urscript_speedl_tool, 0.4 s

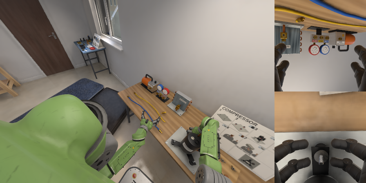R 461 790 276, 5 100 4, 61 0 -79, 36, tips 18 -26 131, 18 25 131, -18 24 130, -18 -25 131. L 118 698 421, 44 31 84, -89 1 46, 126, tips 18 71 147, 18 -71 147, -18 -71 147, -18 71 146. Base. Camera 821, 0 69 72, 100 0 0

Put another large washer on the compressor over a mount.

speedl(in_tool([0.009, 0.019, -0.055, 0.00, -0.01, 0.07]), a=5) # right
rq_move(182) # right
set_thumb([0.000, 0.000, 0.000]) # right
set_index([0.000, 0.000, 0.000]) # right
set_middle([0.000, 0.000, 0.000]) # right
set_ring([0.000, 0.000, 0.000]) # right
speedl(in_tool([0.000, 0.000, 0.000, 0.00, 0.00, 0.00]), a=5) # left
rq_move(1) # left
set_thumb([0.000, 0.000, 0.000]) # left
set_index([0.000, 0.000, 0.000]) # left
set_middle([0.000, 0.000, 0.000]) # left
set_ring([0.000, 0.000, 0.000]) # left
set_base([0.000, 0.000, 0.000])
